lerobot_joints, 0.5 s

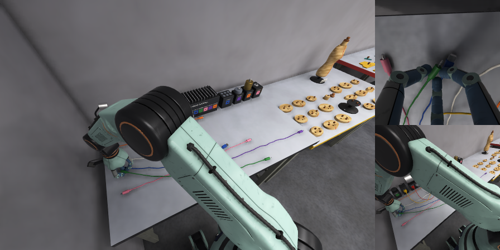R joints -37 42 85 -7 46 71, 436 349 31, 0 0 -100, 87 -48 0, 13, tips 0 -20 149, 10 6 146, -11 5 147. Torso joints 255. Base. Camera 47 181 681, 62 -24 -75, -36 -93 0
{"j1.pos": -37.2, "j2.pos": 42.1, "j3.pos": 84.8, "j4.pos": -7.3, "j5.pos": 46.5, "j6.pos": 70.9, "grip.pos": 9, "thumb_x.pos": 0.0, "thumb_y.pos": -20.1, "thumb_z.pos": 149.1, "index_x.pos": 9.6, "index_y.pos": 6.3, "index_z.pos": 146.1, "middle_x.pos": -10.8, "middle_y.pos": 5.3, "middle_z.pos": 146.7, "t1.pos": 254.9, "forward.pos": 0.0, "left.pos": 0.0, "turn_left.pos": 0.0}

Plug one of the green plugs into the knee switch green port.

{"j1.pos": -36.2, "j2.pos": 44.9, "j3.pos": 78.6, "j4.pos": -7.1, "j5.pos": 49.6, "j6.pos": 69.2, "grip.pos": 8, "thumb_x.pos": 0.0, "thumb_y.pos": -19.2, "thumb_z.pos": 148.5, "index_x.pos": 10.6, "index_y.pos": 4.1, "index_z.pos": 147.3, "middle_x.pos": -8.7, "middle_y.pos": 6.6, "middle_z.pos": 146.8, "t1.pos": 254.9, "forward.pos": 0.0, "left.pos": 0.0, "turn_left.pos": 0.0}
